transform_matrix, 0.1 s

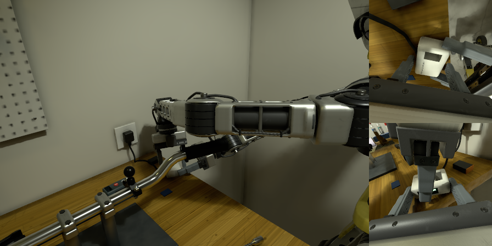R 508 319 920, 41 88 -25, 91 -42 0, 75. L 508 341 926, -27 12 -96, -42 -91 0, 66. Camera -69 749 1370, 72 -59 -37, -65 -76 -6
right matrix: 0.104 0.907 0.408 0.508 0.232 -0.421 0.877 0.319 0.967 0.003 -0.254 0.920; gripper: 0.075
left matrix: 0.867 -0.422 -0.265 0.508 -0.404 -0.906 0.124 0.341 -0.293 0.000 -0.956 0.926; gripper: 0.066

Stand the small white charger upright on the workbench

right matrix: 0.108 0.909 0.404 0.507 0.234 -0.418 0.878 0.319 0.966 0.000 -0.258 0.919; gripper: 0.065
left matrix: 0.867 -0.422 -0.264 0.511 -0.403 -0.907 0.123 0.340 -0.291 -0.001 -0.957 0.937
